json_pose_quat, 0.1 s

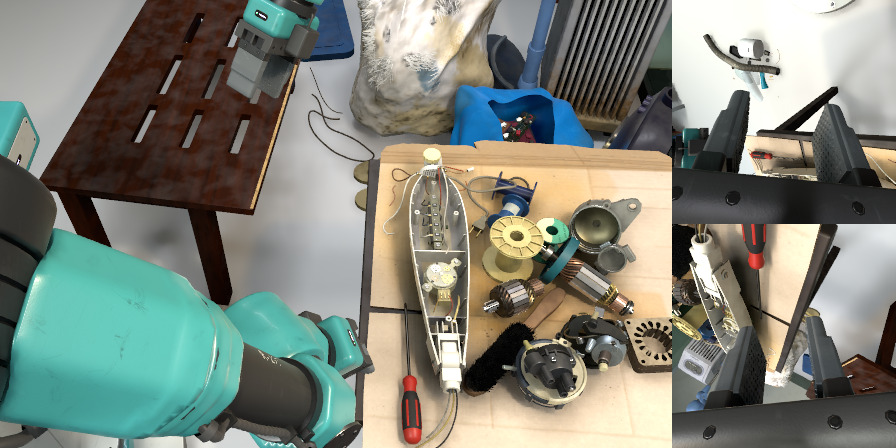R 596 -143 114, 41 35 -84, -84 -21 -50, 34. L 489 181 259, -43 -40 -81, 45 68 -58, 50. Camera 579 -505 807, 1 64 -77, 100 -2 0
{"right": {"position": [0.596, -0.143, 0.114], "rotation": [0.274, -0.774, 0.566, -0.066], "gripper": 0.034}, "left": {"position": [0.489, 0.181, 0.259], "rotation": [0.147, -0.295, -0.905, 0.270], "gripper": 0.050}}

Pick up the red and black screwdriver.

{"right": {"position": [0.619, -0.112, 0.108], "rotation": [0.191, -0.797, 0.568, -0.072]}, "left": {"position": [0.539, 0.168, 0.285], "rotation": [0.095, -0.422, -0.886, 0.167]}}
